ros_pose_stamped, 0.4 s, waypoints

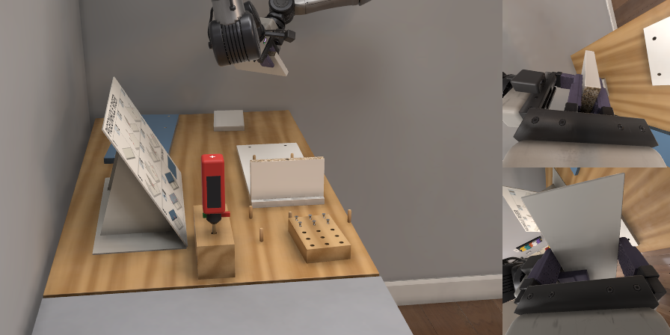R 183 -123 1025, -8 73 -68, 7 -68 -73, 94. L 131 -108 1029, 7 -68 -73, -8 73 -68, 16. Base. Camera -1131 1452 1477, 61 -71 -36, -76 -65 -1
right_pose: {position: {x: 0.1830, y: -0.1228, z: 1.0248}, orientation: {x: -0.916, y: -0.049, z: 0.021, w: 0.398}}
right_gripper: {position: 0.0940}
left_pose: {position: {x: 0.1311, y: -0.1080, z: 1.0288}, orientation: {x: -0.051, y: 0.929, z: -0.366, w: 0.019}}
left_gripper: {position: 0.0158}
base: {forward: 0.0000, left: 0.0000, turn_left: 0.000}

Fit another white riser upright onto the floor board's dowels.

right_pose: {position: {x: 0.1811, y: -0.0954, z: 1.0349}, orientation: {x: -0.917, y: -0.049, z: 0.021, w: 0.396}}
left_pose: {position: {x: 0.1243, y: -0.0558, z: 1.0123}, orientation: {x: -0.052, y: 0.930, z: -0.364, w: 0.021}}
left_gripper: {position: 0.0003}
